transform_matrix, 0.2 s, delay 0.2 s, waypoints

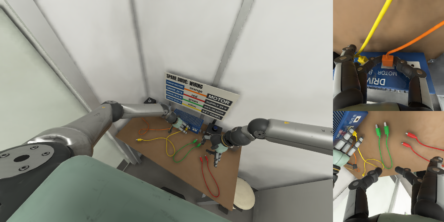R 453 -95 185, 6 37 -93, -56 -75 -34, 29, tips 0 -24 145, 23 96 135, 0 23 146, -23 103 129. L 639 105 43, 41 -22 -88, 35 93 -7, 17, tips 0 17 143, 23 -78 145, 0 -17 146, -23 -80 144. Base. Camera 126 28 815, 61 23 -76, 35 -94 0
right matrix: 0.824 -0.564 0.064 0.453 -0.544 -0.752 0.372 -0.095 -0.161 -0.341 -0.926 0.185; gripper: 0.029; thumb: 0.000 -0.024 0.145; index: 0.023 0.096 0.135; middle: 0.000 0.023 0.146; ring: -0.023 0.103 0.129
left matrix: -0.840 0.355 0.411 0.639 0.284 0.932 -0.223 0.105 -0.462 -0.071 -0.884 0.043; gripper: 0.017; thumb: 0.000 0.017 0.143; index: 0.023 -0.078 0.145; middle: 0.000 -0.017 0.146; ring: -0.023 -0.080 0.144
base: 0.000 0.000 0.000

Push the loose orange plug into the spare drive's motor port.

right matrix: 0.823 -0.564 0.063 0.454 -0.544 -0.752 0.372 -0.095 -0.163 -0.341 -0.926 0.185; gripper: 0.030; thumb: 0.000 -0.025 0.145; index: 0.023 0.101 0.131; middle: 0.000 0.024 0.146; ring: -0.023 0.102 0.129
left matrix: -0.846 0.338 0.413 0.639 0.270 0.938 -0.216 0.103 -0.461 -0.071 -0.885 0.042; gripper: 0.002; thumb: 0.000 -0.007 0.131; index: 0.023 -0.079 0.145; middle: 0.000 0.022 0.123; ring: -0.023 -0.081 0.144
